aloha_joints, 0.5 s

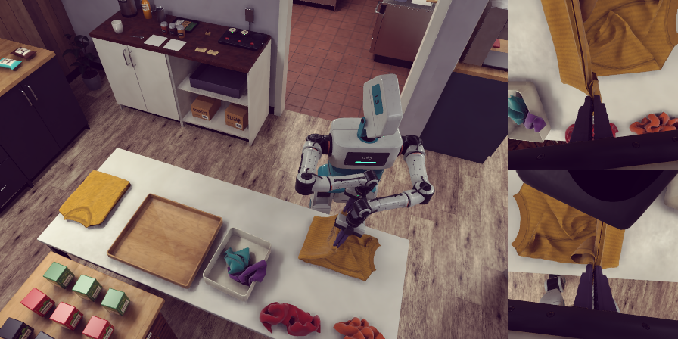R joints 102 18 -92 121 103 -99 122, 303 -78 216, 1 -22 -97, -34 -92 21, 4. L joints 94 -3 -89 72 88 -75 -123, 496 -150 214, 16 -27 -95, 34 92 -20, 4. Torso joints 401. Base. Camera 1295 -512 1721, -64 -2 -77, -2 100 -1
[1.643, -0.056, -1.554, 1.253, 1.541, -1.301, -2.151, 0.03, 1.773, 0.310, -1.599, 2.110, 1.789, -1.725, 2.134, 0.03, 0.401, 0.000, 0.000, 0.000]

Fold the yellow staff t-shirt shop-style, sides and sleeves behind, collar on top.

[1.552, 0.090, -1.580, 1.262, 1.557, -1.243, -2.293, 0.01, 1.684, 0.105, -1.688, 1.851, 1.682, -1.684, 2.075, 0.01, 0.402, 0.000, 0.000, 0.000]
